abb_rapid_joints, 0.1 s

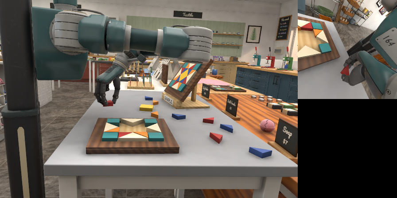R joints 87 24 -96 134 120 -86 -91, 195 -27 67, 0 1 -100, -95 -31 0, 25, tips 15 25 125, 24 64 125, 6 66 125, -10 40 58, -21 40 53. Torso joints 663. Base. Camera -3 -810 261, 42 88 -22, 91 -42 5
MoveAbsJ [87.0,24.3,-96.3,133.8,119.8,-85.8,-90.7], vmax, fine, tool0;
g_MoveTo 25.2;
Set_thumb [14.9,25.0,124.5];
Set_index [23.8,63.9,125.5];
Set_middle [6.1,66.3,125.5];
Set_ring [-9.5,40.0,58.4];
Set_little [-21.0,39.9,52.8];
Set_torso [663.1];
Set_base [0.0,0.0,0.0];

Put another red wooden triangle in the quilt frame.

MoveAbsJ [88.1,40.8,-96.9,137.0,119.8,-88.8,-95.7], vmax, fine, tool0;
g_MoveTo 10.7;
Set_thumb [15.9,33.5,123.0];
Set_index [23.0,60.2,124.1];
Set_middle [6.3,61.8,123.5];
Set_ring [-9.6,40.9,57.3];
Set_little [-20.5,40.0,52.7];
Set_torso [661.3];
Set_base [-0.1,0.0,0.0];
